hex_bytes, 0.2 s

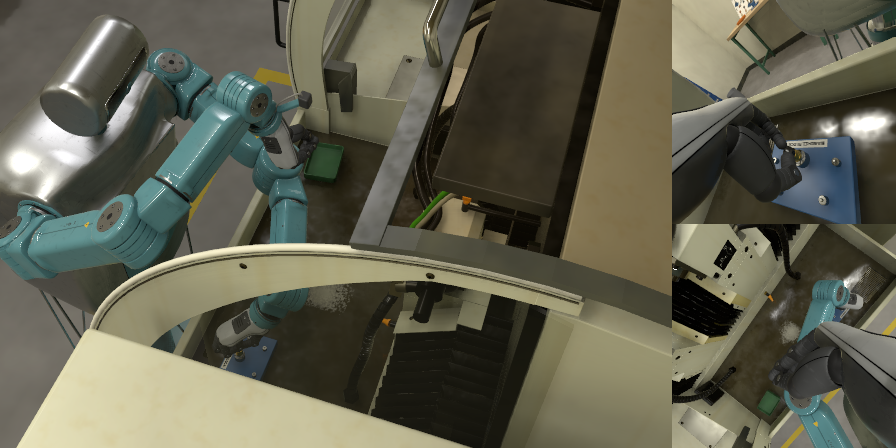R -47 1196 1109, 48 50 72, -6 84 -54, 0, tips 15 48 122, 23 49 125, 8 49 124. L -198 1617 908, 0 100 -1, 95 0 32, 2, tips 19 -34 106, 18 -58 107, 7 -45 65. Base. Camera 1666, 0 79 61, 100 0 0

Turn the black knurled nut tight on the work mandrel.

800800800800800800FF88008008008008008008008008008057FD7FF7FD7FBA09FFF7F87F4801800800800800800800800800800
